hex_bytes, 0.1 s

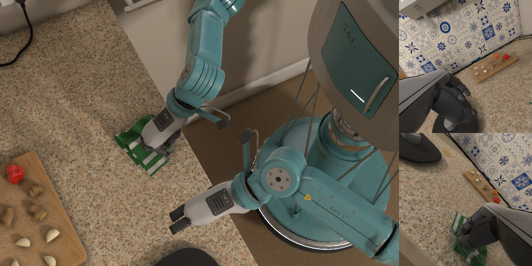R -27 1172 540, 4 100 9, -86 8 -51, 0, tips 15 37 126, 22 50 126, 4 52 126. L 27 1055 352, -28 95 12, 83 17 54, 31, tips 15 -24 125, 22 -70 126, 4 -70 125. Camera 2094, 4 90 44, 100 -4 0

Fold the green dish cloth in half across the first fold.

800800800800800800FFF800800800800800800800800800800800800800800800ADD800800800800800800800800800
